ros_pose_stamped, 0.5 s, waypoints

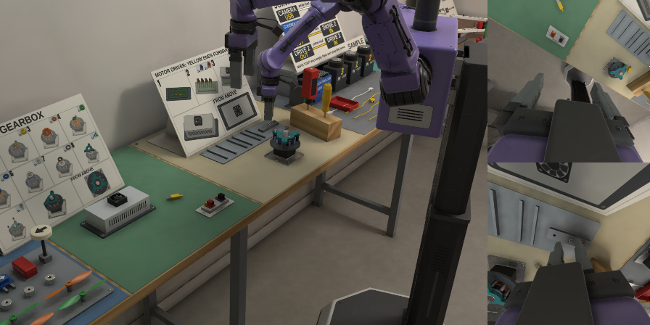R 539 -235 55, 0 0 -100, 17 -99 0, 25. L 480 251 374, 0 0 -100, 0 -100 0, 94. Base. Camera 31 1603 895, 27 -83 -48, -95 -32 2
right_pose: {position: {x: 0.5387, y: -0.2354, z: 0.0547}, orientation: {x: 0.996, y: 0.086, z: 0.000, w: 0.001}}
right_gripper: {position: 0.0252}
left_pose: {position: {x: 0.4802, y: 0.2510, z: 0.3740}, orientation: {x: -1.000, y: 0.000, z: 0.000, w: 0.000}}
left_gripper: {position: 0.0940}
base: {forward: 0.0000, left: 0.0000, turn_left: 0.000}

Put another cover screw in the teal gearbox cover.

right_pose: {position: {x: 0.5401, y: -0.2354, z: 0.0284}, orientation: {x: 0.996, y: 0.086, z: -0.001, w: 0.001}}
right_gripper: {position: 0.0202}
left_pose: {position: {x: 0.4805, y: 0.2509, z: 0.3739}, orientation: {x: -1.000, y: 0.000, z: 0.000, w: 0.000}}
